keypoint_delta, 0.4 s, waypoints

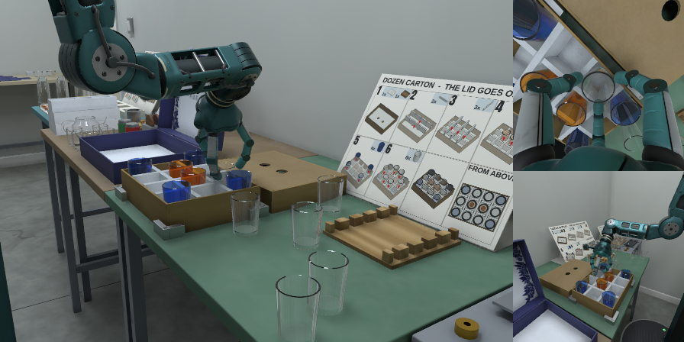R -72 276 985, 4 97 22, 74 12 -67, 55, tips 0 -36 152, 31 18 152, -32 18 151. Base. Camera 363, 0 28 96, 100 0 0

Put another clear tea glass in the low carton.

R504453518492512465493498451t500498500i501501500m499501500 B500500500
